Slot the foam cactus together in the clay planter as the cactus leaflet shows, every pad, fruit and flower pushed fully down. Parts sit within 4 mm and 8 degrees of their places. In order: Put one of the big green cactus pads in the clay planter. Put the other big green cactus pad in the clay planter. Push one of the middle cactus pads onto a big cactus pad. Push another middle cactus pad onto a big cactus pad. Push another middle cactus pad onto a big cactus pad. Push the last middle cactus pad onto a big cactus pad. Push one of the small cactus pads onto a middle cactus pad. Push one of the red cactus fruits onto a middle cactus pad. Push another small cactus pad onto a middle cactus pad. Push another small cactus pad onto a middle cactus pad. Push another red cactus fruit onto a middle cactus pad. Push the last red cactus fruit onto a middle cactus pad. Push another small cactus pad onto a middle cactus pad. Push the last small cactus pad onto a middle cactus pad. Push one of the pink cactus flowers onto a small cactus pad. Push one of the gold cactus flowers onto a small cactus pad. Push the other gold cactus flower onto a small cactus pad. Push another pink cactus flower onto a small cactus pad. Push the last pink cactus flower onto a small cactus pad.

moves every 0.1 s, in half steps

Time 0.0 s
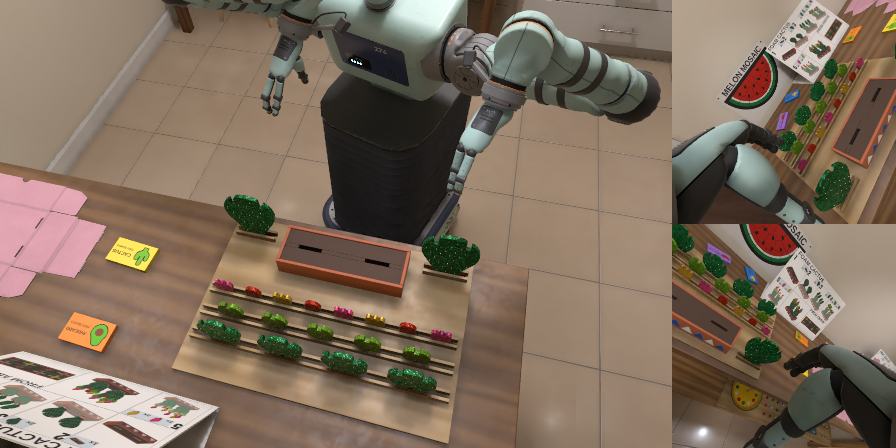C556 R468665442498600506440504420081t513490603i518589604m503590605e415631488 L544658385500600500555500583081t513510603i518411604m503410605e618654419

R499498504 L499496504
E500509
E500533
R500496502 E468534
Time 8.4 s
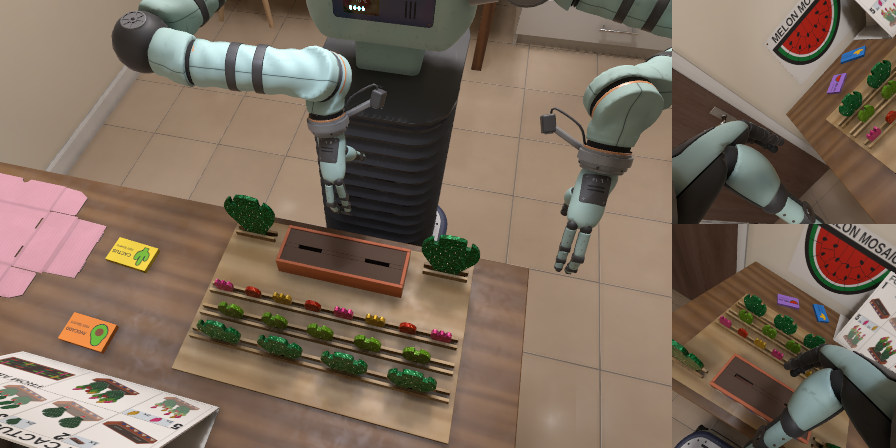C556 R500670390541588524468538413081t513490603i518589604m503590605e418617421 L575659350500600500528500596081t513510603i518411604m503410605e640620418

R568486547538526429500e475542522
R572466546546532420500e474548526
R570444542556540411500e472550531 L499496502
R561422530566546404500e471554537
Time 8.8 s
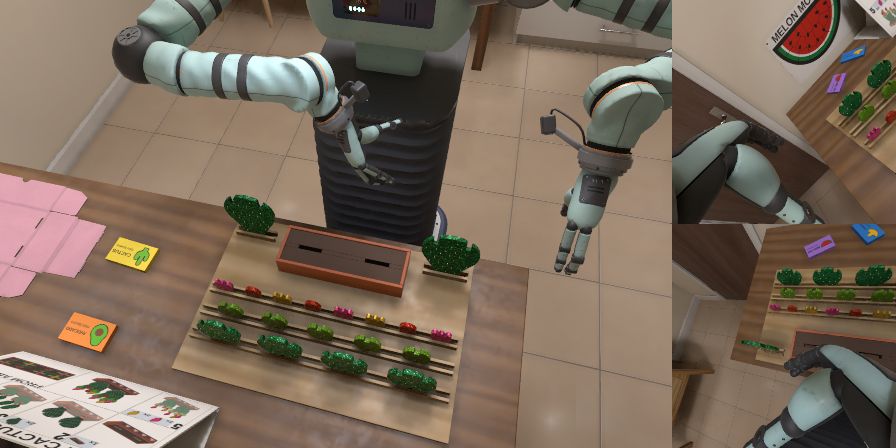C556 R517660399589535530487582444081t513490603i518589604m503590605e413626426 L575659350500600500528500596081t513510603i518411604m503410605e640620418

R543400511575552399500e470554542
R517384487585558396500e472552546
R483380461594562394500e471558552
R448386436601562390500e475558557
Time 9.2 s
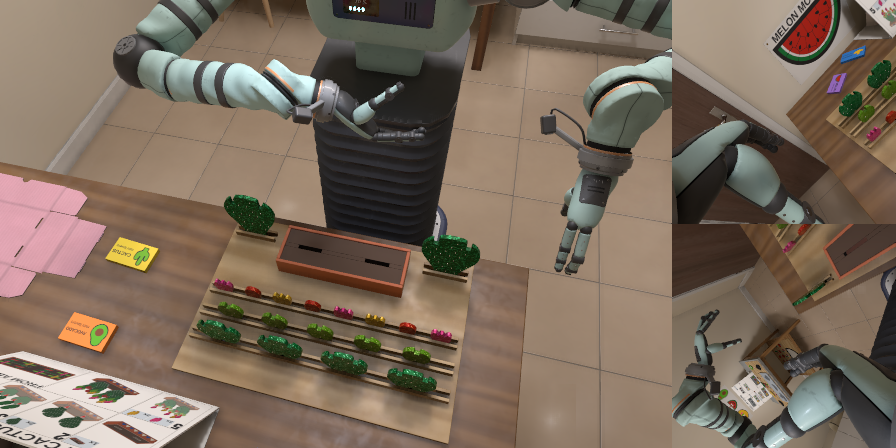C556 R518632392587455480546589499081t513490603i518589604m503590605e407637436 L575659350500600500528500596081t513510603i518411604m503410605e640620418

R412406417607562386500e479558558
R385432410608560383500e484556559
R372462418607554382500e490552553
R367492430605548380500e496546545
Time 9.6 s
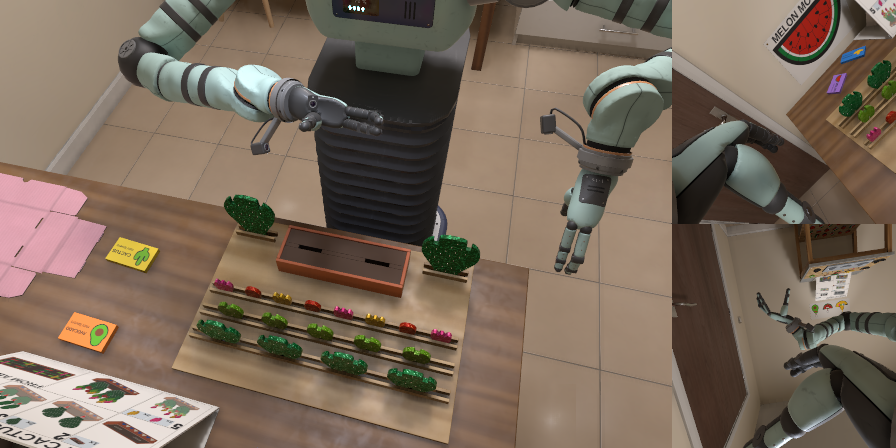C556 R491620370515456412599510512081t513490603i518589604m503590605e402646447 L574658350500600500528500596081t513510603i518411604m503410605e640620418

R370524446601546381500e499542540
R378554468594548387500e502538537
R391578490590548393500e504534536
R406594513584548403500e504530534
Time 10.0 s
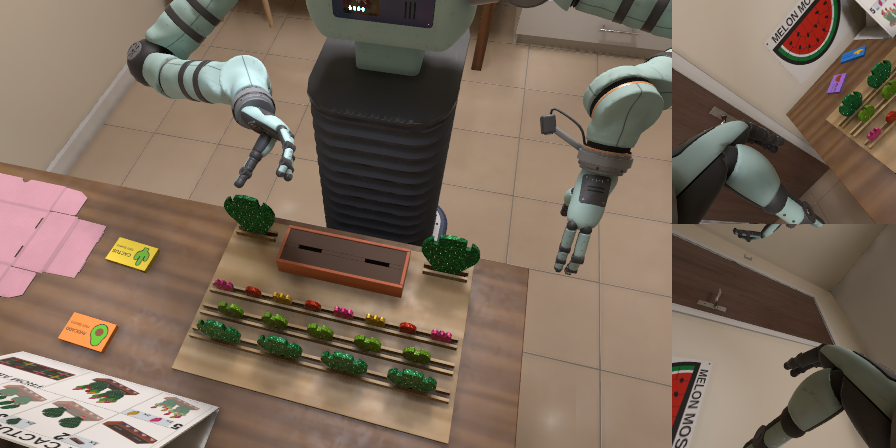C556 R464636364475533409570441460081t513490603i518589604m503590605e401653456 L574658350500600500528500596081t513510603i518411604m503410605e640620418

R420600533579550415500e503528532
R435600550572550425500e503524530
R449592563567548437500e502520529
R460580570560544449500e503518524
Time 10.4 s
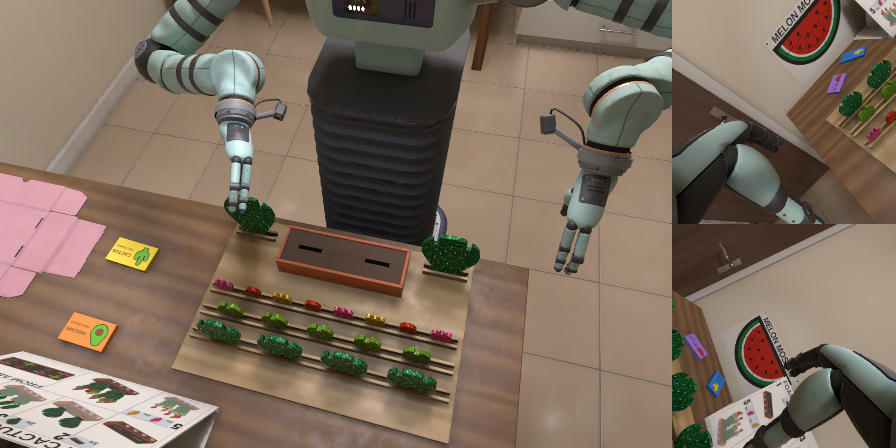C556 R451660377482585450515452413081t513490603i518589604m503590605e401658464 L574659350500600500528500596081t513510603i518411604m503410605e640620418

R469566573553540460500e502516522
R475554572547536470500e504514520
R480542566541530478500
R486532558534524482500
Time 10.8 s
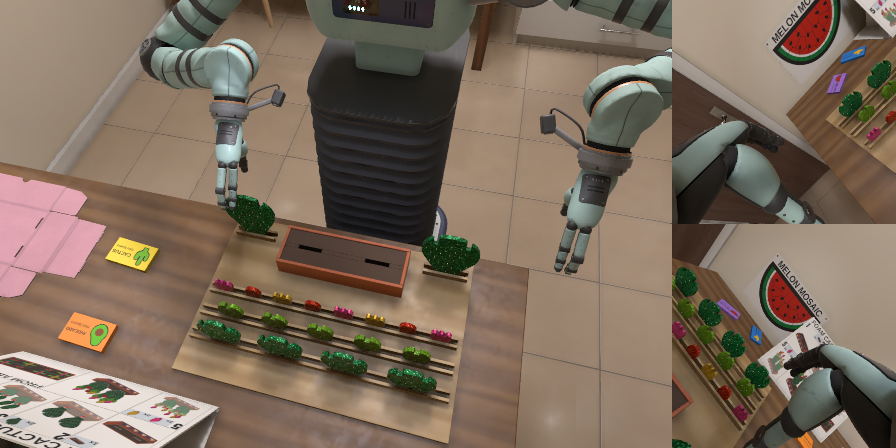C556 R446672393495599484485483403081t513490603i518589604m503590605e402661469 L574658350500600500528500596081t513510603i518411604m503410605e640620418

R487524549528520488500
R489516541523516493500e502506508
R492510531515512496500e504506505
R495504520510506497500e501504504
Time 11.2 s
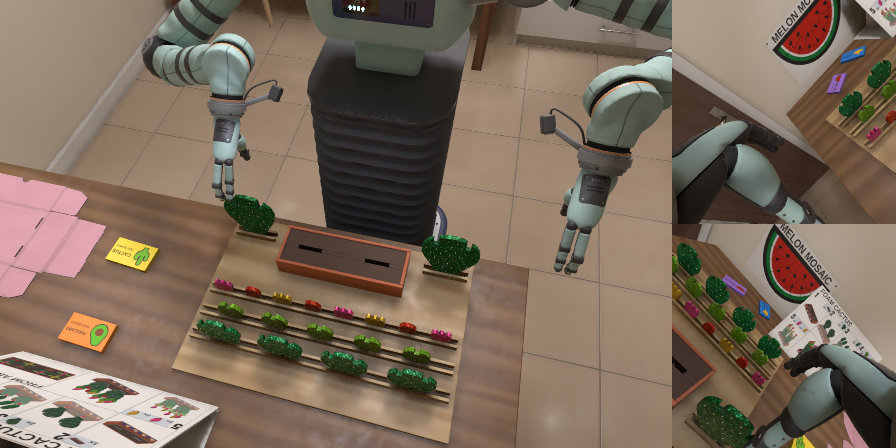C556 R444676401500600498474498404081t513490603i518589604m503590605e402663472 L574659350500600500528500596081t513510603i518411604m503410605e640620418

R498500509506502498500
R499498504
hold
R501498502
hold
Rt500505501i500495501m500494500 L495498506t500495501i500505501m500506500
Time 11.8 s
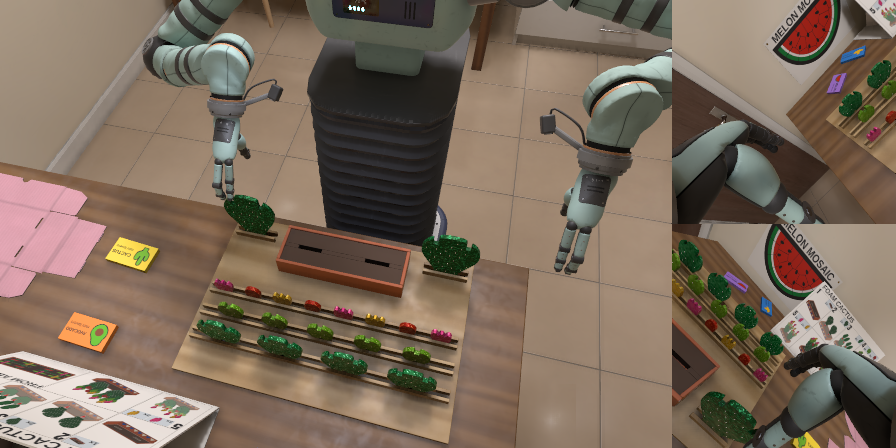C556 R444676401500600500473500404081t513490603i518589604m503590605e402663472 L574659350500600500528500596081t513510603i518411604m503410605e640620418

R499498502t500511501i500489501m500489500 L489500512t500489501i500511501m500511500
R499502502t500511501i500488501m500488500 L482502516t500489501i500512501m500512500
R499506502t500512500i500488500m500488500 L476506519t500488500i500511500m500512500
R501508502t500511500i500489500m500488500 L473512522t500489500i500511500m500512500
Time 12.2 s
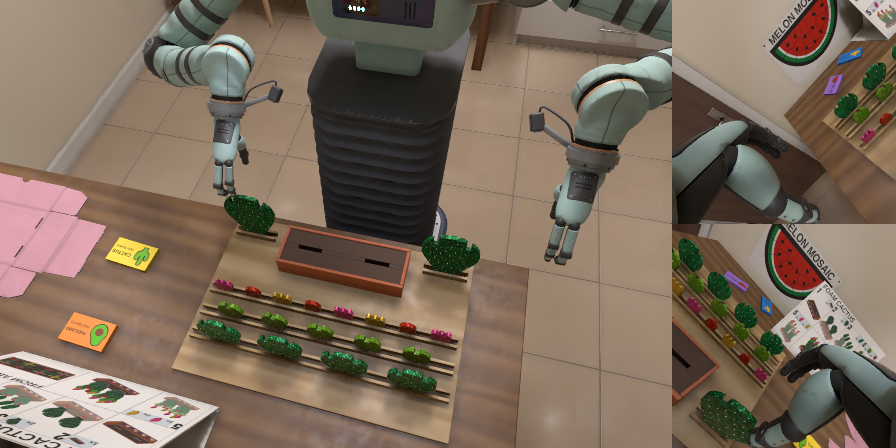C556 R444677401500600500473500404065t513500605i518577606m503578605e402663473 L572659352500600500528500596065t513500605i518423606m504422605e639621416

R501510502t500512500i500489500m500488500 L468514526t500489500i500511500m500512500
R499512502t500512500i500489500m500488500 L463518530t500488500i500511500m500512500
R499512502t500511500i500488500m500488500 L459524533t500489500i500512500m500512500
R499512502t500510500i500494500m500495500 L458526533t500490500i500506500m500505500
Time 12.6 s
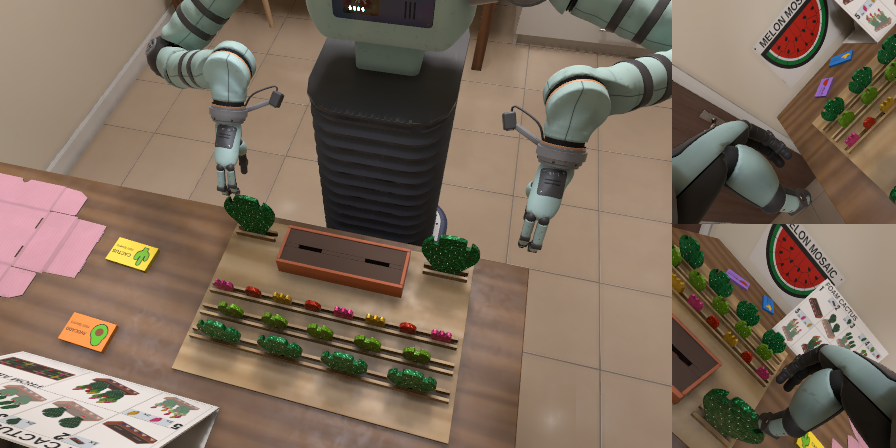C556 R444680401500600500473500404034t513516605i518562606m504562605e403665474 L563665359500600500528500596034t513485605i518438606m504438605e637627413

R501514504t500503500i500495500m500495500 L456528534t500497500i500506500m500505500
R501516502t500503500m500497500 L456530536t500497500m500503500
R499514502t500502499i500496499m500498499 L456532536t500498499i500503499m500502499
R499512504t500504499i500496499m500498499 L458534533t500495499i500504499m500502499
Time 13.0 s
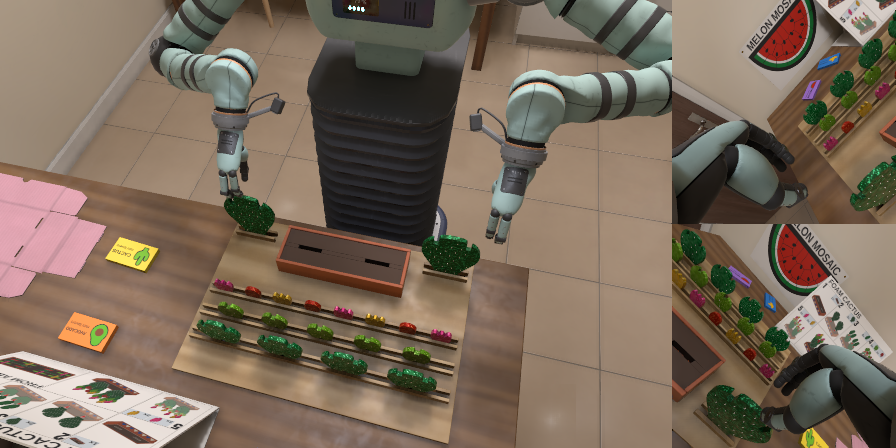C556 R444684401500600500473500404024t513521605i518556605m504557605e404666477 L553672366500600500528500596023t513479605i518444605m504443605e631635409

R501512502t500501500i500499500m500499500 L461536530t500499500i500501500m500501500
R501510502t500503500i500498500m500499500 L465534529t500497500i500502500m500501500
R501508502i500499500 L470532525m500501500
R501508502t500500501i500501500 L476532519t500500501i500498500m500500501
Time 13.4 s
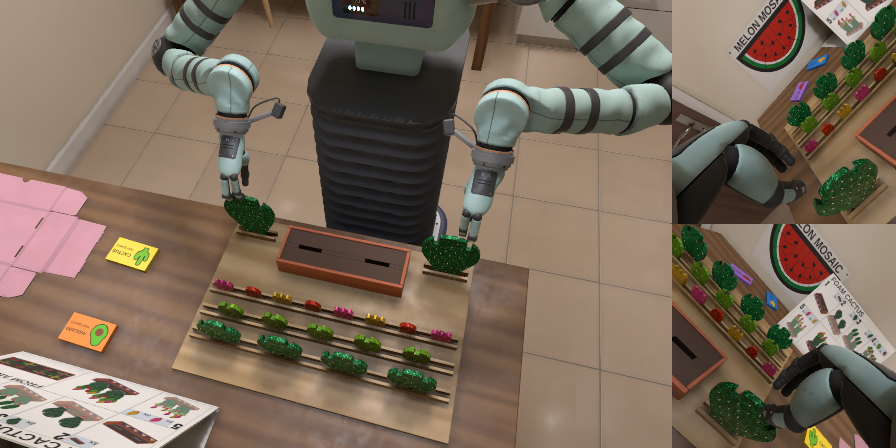C556 R444687401500600500473500404019t513524604i518554605m504556605e404667478 L545680372500600500528500596018t513476604i518446605m504444605e625645407

R501508502t500499500i500502500 L484530515t500501500m500499500
R501506502 L489526512500498500500
R501504502m500500501 L492524509
R501502502 L495520506
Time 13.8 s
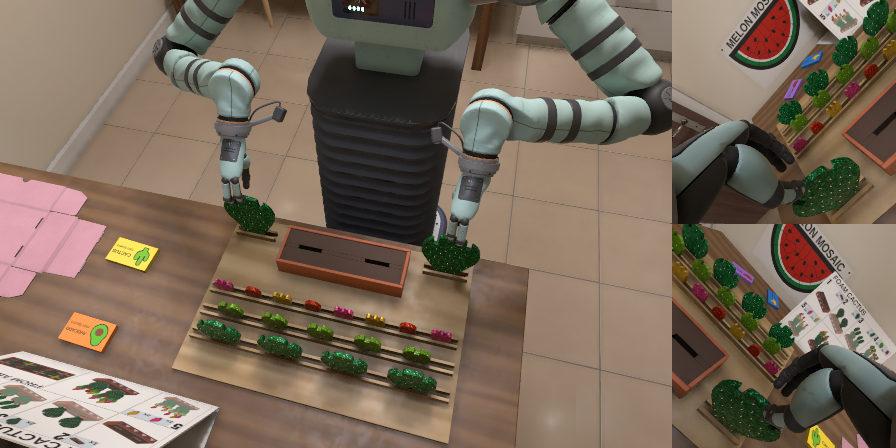C556 R444689401500600500473500404020t513523604i518556605m504556605e405668479 L542687374500600500527500596021t513477604i518444605m504443605e622651408

R501502502 L499514502
L501508502
hold
R501498502
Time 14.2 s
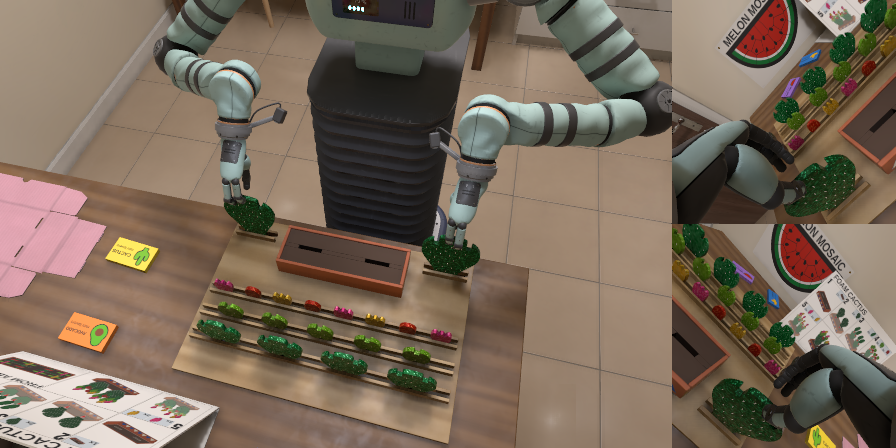C556 R444690401500600500473500404021t513523604i518556605m504556606e405668479 L542690374500600500527500596021t513477604i518444605m504443605e622653409

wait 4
R501494502 L501494502
hold
hold
hold
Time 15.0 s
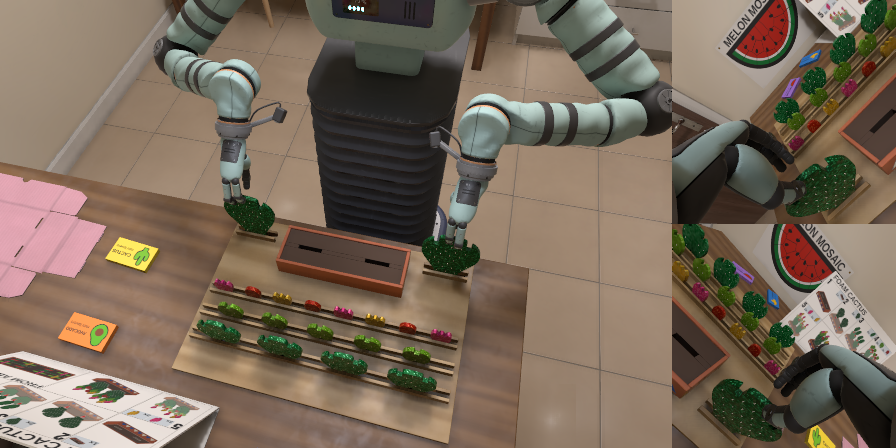C556 R444689401500600500473500404021t513523604i518556605m504556606e405668479 L542689374500600500527500596021t513477604i518444605m504443605e622652409

L502510501
L502522501500502500500
L501526502
L501526502t500498500i500502500m500502500
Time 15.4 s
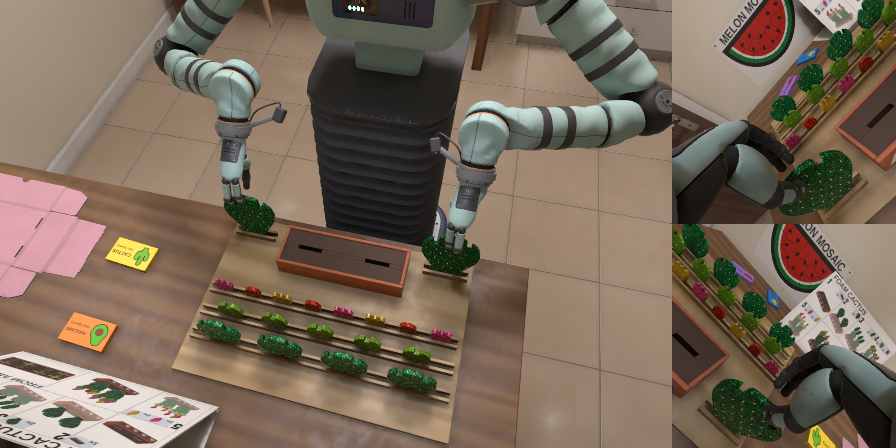C556 R444689401500600500473500404021t513523604i518556605m504556606e405668479 L542694374500600500528500596021t513477604i518444605m504443605e622654410

L501520502t500495500i500505500m500504500
L501512502
L501506502t500496500i500505500m500504500
L501502502t500496500i500505500m500504500
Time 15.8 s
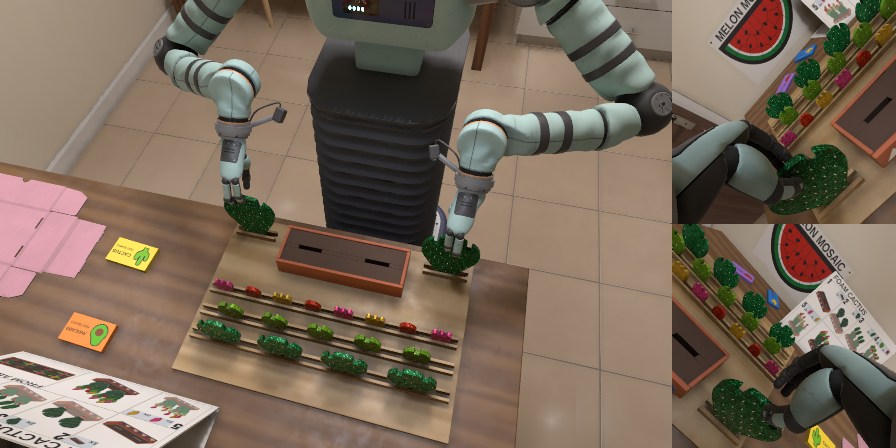C556 R444689401500600500473500404021t513523604i518556605m504556606e405668479 L542697374500600500528500596012t513473604i518448605m504447605e622656412

Lm500504500
Lt500499500i500502500m500501500
Lt500497499i500503499m500501500
Lt500496499
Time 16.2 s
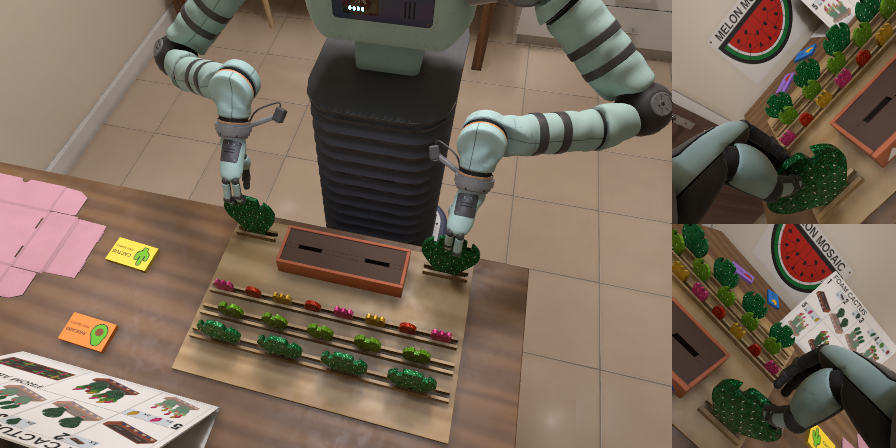C556 R444689401500600500473500404021t513523604i518556605m504556606e405668479 L542698374500600500528500596007t513471604i518452605m504450605e622656412

hold
L501494502
L501478502
L497458503i500503499
